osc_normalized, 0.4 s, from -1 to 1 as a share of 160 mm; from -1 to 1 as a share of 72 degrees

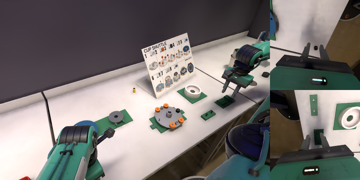R 360 -201 980, 0 0 -100, 98 17 0, 36. L 318 514 938, 0 -1 -100, -98 -17 0, 34. Base. Camera 78 487 1471, 68 -36 -64, -47 -88 0

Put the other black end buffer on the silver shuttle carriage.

[0.000, 0.000, 0.000, 0.000, 0.000, 0.000, 0.34, -0.101, 0.211, -0.153, 0.000, 0.000, 0.000, 0.38, 0.000, 0.000, 0.000]
